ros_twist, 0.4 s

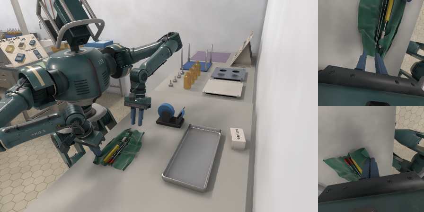R 331 -171 906, -7 27 -96, -97 -26 0, 2. L 350 35 943, 7 -27 -96, -96 -27 0, 24. Base. Camera 933 -485 1440, -57 67 -48, 77 63 -5

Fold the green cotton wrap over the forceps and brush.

right_twist: {linear: {x: -0.009, y: -0.002, z: -0.003}, angular: {x: 0.00, y: 0.00, z: 0.00}}
right_gripper: {position: 0.003}
left_twist: {linear: {x: 0.000, y: 0.001, z: 0.000}, angular: {x: 0.00, y: 0.00, z: 0.00}}
left_gripper: {position: 0.024}
cmd_vel: {linear: {x: 0.000, y: 0.000}, angular: {z: 0.000}}
